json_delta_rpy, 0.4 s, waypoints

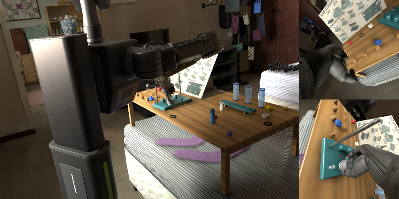R 496 -39 266, 12 -22 -97, 89 45 1, 28, tips 11 17 105, 20 57 105, 5 59 106, -9 36 47, -18 35 43. L 541 279 352, 0 0 -100, -94 34 0, 21, tips 14 -16 91, 14 -63 92, 5 -36 62, -8 -34 55, -18 -33 50. Base. Camera -618 -662 698, 79 53 -31, 53 -84 -10

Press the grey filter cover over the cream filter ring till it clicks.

{"right": {"position": {"x": -1.4, "y": -0.3, "z": -13.6}, "rotation": {"roll": 0.0, "pitch": 0.1, "yaw": 0.0}, "grip": 0.17, "thumb": {"thumb_x": 4.0, "thumb_y": 23.0, "thumb_z": -7.0}, "index": {"index_x": -1.3, "index_y": -10.0, "index_z": -2.9}, "middle": {"middle_x": -0.2, "middle_y": -13.0, "middle_z": -5.2}, "ring": {"ring_x": -0.2, "ring_y": 0.2, "ring_z": -0.4}, "little": {"little_x": 0.3, "little_y": 0.0, "little_z": 0.1}}, "left": {"position": {"x": 0.1, "y": 0.0, "z": -0.1}, "thumb": {"thumb_x": -0.8, "thumb_y": -0.4, "thumb_z": 0.0}, "index": {"index_x": -0.1, "index_y": 0.0, "index_z": 0.0}, "middle": {"middle_x": 0.0, "middle_y": -0.2, "middle_z": -0.2}, "ring": {"ring_x": 0.1, "ring_y": 0.0, "ring_z": -0.4}, "little": {"little_x": 0.1, "little_y": 0.0, "little_z": -0.6}}, "base": {"forward": 0.0, "left": 0.1, "turn_left": 0.0}}
